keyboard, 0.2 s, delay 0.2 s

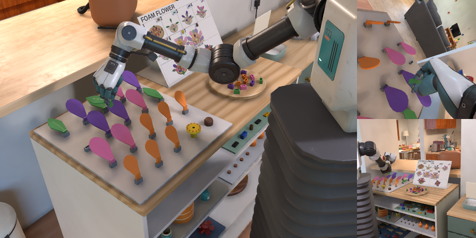R -237 646 990, -22 97 13, -40 4 -92, 4, tips 15 33 124, 16 58 125, 6 45 63, -10 42 56, -22 42 51. Base. Camera 774, -1 59 81, 100 2 0

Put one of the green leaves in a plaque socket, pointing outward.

> d25 r4 w36 i1 q6 x4
